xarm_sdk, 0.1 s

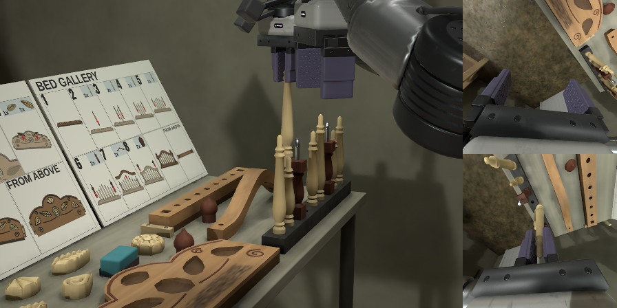R 389 -436 274, -1 0 -100, 64 -77 0, 14. L 442 -77 304, 0 0 -100, 0 -100 0, 94. Base. Camera 729 793 419, -18 -96 -22, -98 19 -1
right.set_servo_cartesian([389.5, -436.0, 274.5, -179.7, 0.2, 39.6])
right.set_gripper_position(125)
left.set_servo_cartesian([442.1, -76.7, 304.4, -180.0, 0.0, 0.0])
left.set_gripper_position(850)
base.move(0.0, 0.0, 0.0)

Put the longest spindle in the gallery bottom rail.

right.set_servo_cartesian([412.4, -461.0, 272.5, -179.8, 0.2, 39.5])
right.set_gripper_position(2)
left.set_servo_cartesian([442.1, -76.8, 304.3, -180.0, 0.0, 0.0])
